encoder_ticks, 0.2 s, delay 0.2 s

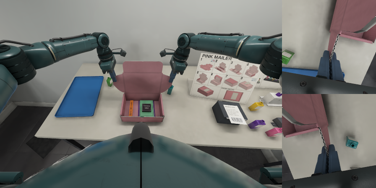R joints 93 27 -109 64 111 -76 -55, 562 -168 180, -10 14 -98, 99 -3 -11, 2. L joints 87 24 -98 61 102 -81 -55, 568 150 180, -11 -14 -98, -99 1 11, 2. Torso joints 495. Base. Head 0 50. Camera 106 0 598, 64 0 -77, 0 -100 0
3104,2351,808,2776,3309,1188,1425,2,3038,2323,935,2737,3212,1123,1421,2,495,0,0,2048,2048,2617

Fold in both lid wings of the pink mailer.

3143,2396,775,2905,3276,1252,1698,0,3053,2380,924,2871,3178,1169,1698,0,494,0,0,2048,2049,2616
